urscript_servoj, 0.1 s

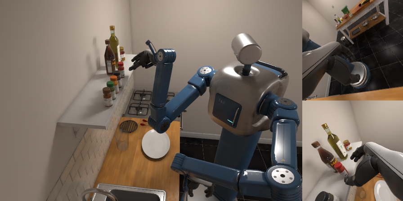R joints 63 -1 1 129 -95 -115 54, 519 -496 817, 56 -60 -57, -72 -69 2, 80, tips 22 16 177, 34 117 178, 9 117 178, -14 57 94, -30 55 85. L joints 88 30 -109 103 107 -99 -140, 547 162 274, 0 -1 -100, 84 -54 0, 66, tips 21 -23 177, 33 -110 178, 9 -111 178, -14 -57 94, -31 -55 85. Torso joints 705. Camera 1164 522 1353, -51 -66 -56, -79 61 0
servoj([1.0924, -0.0187, 0.0119, 2.2472, -1.6540, -2.0007, 0.9483]) # right
rq_move(106) # right
set_thumb([0.022, 0.016, 0.177]) # right
set_index([0.034, 0.117, 0.178]) # right
set_middle([0.009, 0.117, 0.178]) # right
set_ring([-0.014, 0.057, 0.094]) # right
set_little([-0.030, 0.055, 0.085]) # right
servoj([1.5335, 0.5301, -1.8978, 1.8058, 1.8702, -1.7338, -2.4514]) # left
rq_move(132) # left
set_thumb([0.021, -0.023, 0.177]) # left
set_index([0.033, -0.110, 0.178]) # left
set_middle([0.009, -0.111, 0.178]) # left
set_ring([-0.014, -0.057, 0.094]) # left
set_little([-0.031, -0.055, 0.085]) # left
set_torso([0.705])

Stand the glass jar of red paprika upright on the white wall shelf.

servoj([1.1192, -0.0557, -0.0170, 2.3217, -1.6714, -2.0103, 0.8339]) # right
set_ring([-0.014, 0.058, 0.094]) # right
set_little([-0.030, 0.055, 0.084]) # right
servoj([1.5348, 0.5307, -1.8971, 1.8067, 1.8709, -1.7345, -2.4513]) # left
rq_move(131) # left
set_thumb([0.022, -0.023, 0.177]) # left
set_index([0.033, -0.109, 0.178]) # left
set_middle([0.009, -0.110, 0.178]) # left
set_little([-0.030, -0.056, 0.085]) # left
set_torso([0.704])
